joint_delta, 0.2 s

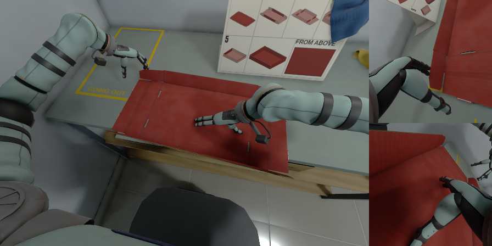R joints 80 56 -77 118 94 -51 4, 422 -38 775, 1 -1 -100, 5 100 -1, 81, tips 13 -32 88, 22 122 80, -1 127 88. L joints 52 66 -23 89 109 -84 2, 589 316 844, -4 3 -100, -70 71 5, 81, tips 13 10 103, 17 -88 104, 7 -79 106. Torso joints 148. Base. Head 12 48. Camera 196 17 1237, 44 14 -89, 20 -98 -5

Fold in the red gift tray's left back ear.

R491494494490498502490499t500501501i500501500m503488511 L521509497496518482511500t500500500i500498499m500497500 B500500500 E499500
